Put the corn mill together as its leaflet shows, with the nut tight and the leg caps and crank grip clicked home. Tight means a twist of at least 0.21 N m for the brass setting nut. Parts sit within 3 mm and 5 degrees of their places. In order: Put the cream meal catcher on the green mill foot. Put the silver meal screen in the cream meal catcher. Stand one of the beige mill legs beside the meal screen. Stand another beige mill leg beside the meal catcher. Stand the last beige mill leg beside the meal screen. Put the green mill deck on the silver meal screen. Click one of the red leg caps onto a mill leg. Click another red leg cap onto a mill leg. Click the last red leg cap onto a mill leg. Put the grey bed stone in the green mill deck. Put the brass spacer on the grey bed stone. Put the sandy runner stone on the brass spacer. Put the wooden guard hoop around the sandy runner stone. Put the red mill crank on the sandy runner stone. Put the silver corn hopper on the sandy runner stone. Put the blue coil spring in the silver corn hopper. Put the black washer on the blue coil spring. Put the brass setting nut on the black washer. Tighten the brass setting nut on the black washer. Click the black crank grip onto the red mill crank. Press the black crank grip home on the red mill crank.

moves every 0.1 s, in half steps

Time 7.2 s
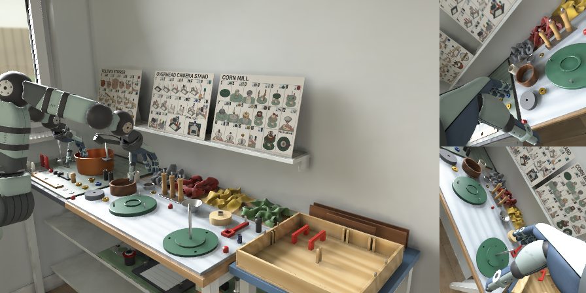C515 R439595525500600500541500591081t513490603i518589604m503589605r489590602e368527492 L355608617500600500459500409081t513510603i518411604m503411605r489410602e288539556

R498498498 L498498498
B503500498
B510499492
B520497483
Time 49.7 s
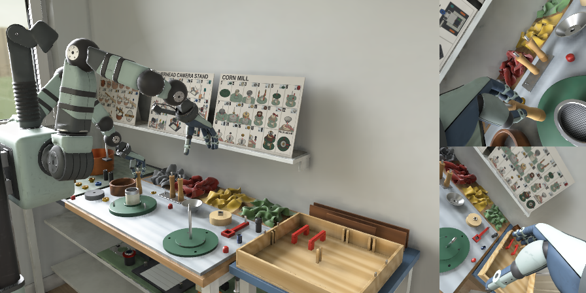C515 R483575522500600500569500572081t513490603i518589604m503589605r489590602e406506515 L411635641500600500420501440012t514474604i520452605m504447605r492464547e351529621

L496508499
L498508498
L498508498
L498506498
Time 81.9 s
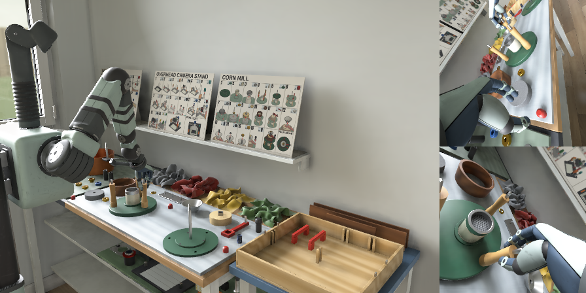C515 R422637611500600500532500595015t513524604i520551605m505553605r492536547e417527553 L334641648501600500400501497040t512487604i520434605m505434605r492466555e258604616

R500502498e512508502
R500502498e505506503
R500502498e501506504
R500504498e501506504
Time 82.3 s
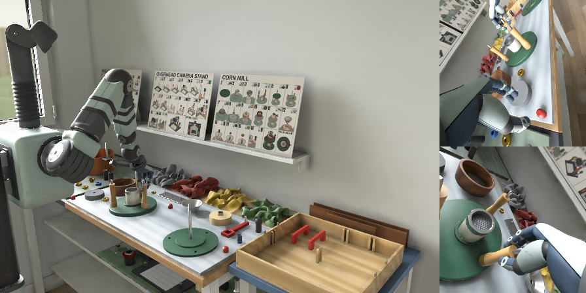C515 R422638611500600500532500595015t513524604i520551605m505553605r492536547e419528553 L334641648501600500400501497040t512487604i520434605m505434605r492466555e258604616

R500504498e501506506
Ri499495499e501504506
R502502498
hold
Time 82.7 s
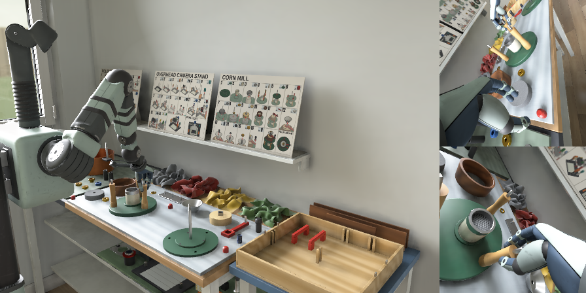C515 R422639611500600500532500595015t513524604i520552606m505553605r492536547e419529553 L334641648501600500400501497040t512487604i520434605m505434605r492466555e258604616

R499504496
hold
R502498498t501510497i499494498
R502498498t501512497m500494498
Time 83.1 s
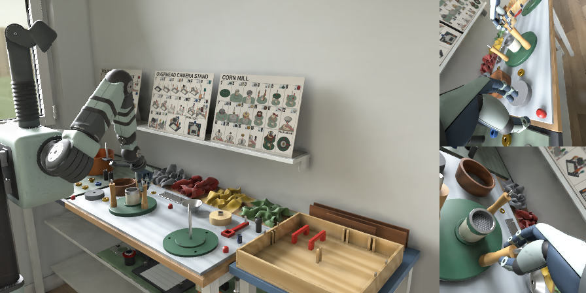C515 R422639611500600500532500595015t513524604i520552606m505553605r492536547e419529554 L334641648501600500400501497040t512487604i520434605m505434605r492466555e258604616

hold
hold
Rt501512496
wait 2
Rt500505499i499497499m500497499
R499500496t500500501i499500500m500499500
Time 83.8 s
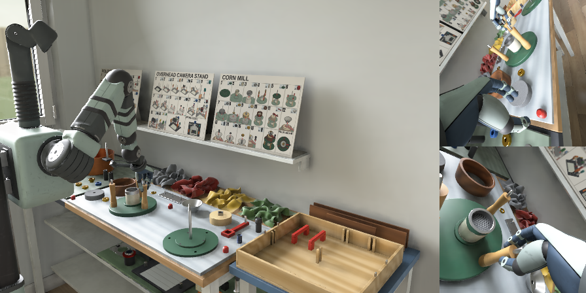C515 R422639611500600500532500595015t513524604i520552606m505553605r492536547e419529554 L334641648500600500400501497040t512487604i520434605m505434605r492466555e258604616

Rt500499500i500501500m500501500
hold
Rt500500499i500501500m500502500
Rt500499500i500502500m500502500
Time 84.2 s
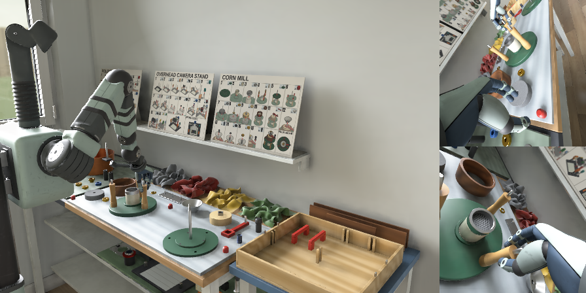C515 R422639611500600500532500595019t513522604i520553606m505555605r492536547e419529554 L334641648501600500400501497040t512487604i520434605m505434605r492466555e258604616

Rt500495500i500506500m500506500r500500501
Rt500492500i500510500m500508500r500499504
Rt500492500i500510500m500508500r500498505
Rt500495500r500498506
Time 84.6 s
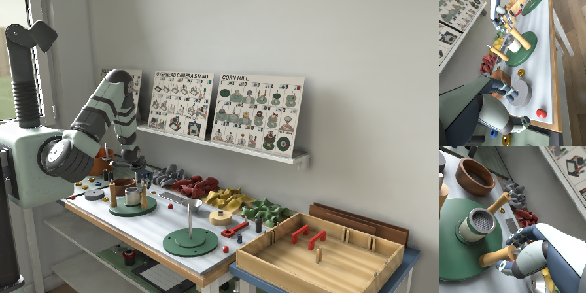C515 R422639611500600500532500595034t513516604i520562606m505562606r492535550e419529554 L334641648500600500400501497040t512487604i520434605m505434605r492466555e258604616

Rt500498500
Rr500500503
Rr500500502
hold
hold
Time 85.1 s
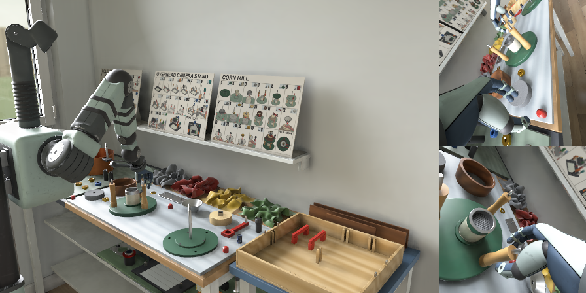C515 R422639611500600500532500595038t512514604i520565606m505564606r492534555e419529554 L334641648501600500400501497040t512487604i520434605m505434605r492466555e258604616

R501486496
R501470496
R501452496
R503440493
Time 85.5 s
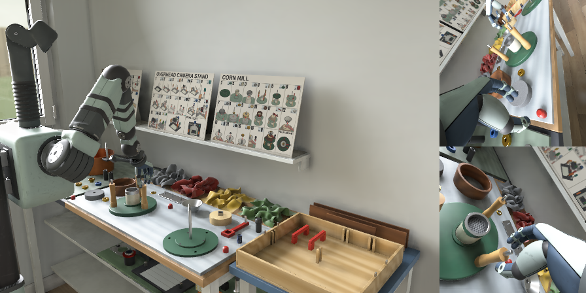C515 R422632611500600500532500595038t512514604i520565606m505564606r492534555e418525550 L334641648500600500400500497040t512487604i520434605m505434605r492466555e258604616

R510432484500502500500
R520430472500506500500t500501500i500499499
R537448453500510500500
R550474435500514500500i500499500m500499500
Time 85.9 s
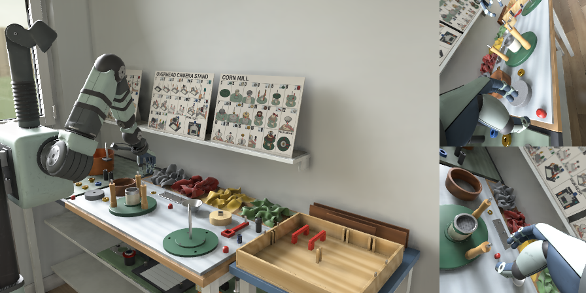C515 R428620604500600500537500593037t512514604i520564605m505564606r492534555e417517538 L334641648501600500400501497040t512487604i520434605m505434605r492466555e258604616

R556490424500516500500t500501500
R558494420500518500500t500501500i500499500
R558494422500518500500i500499500
R558494422500518498500t500501500i500499500m500499500
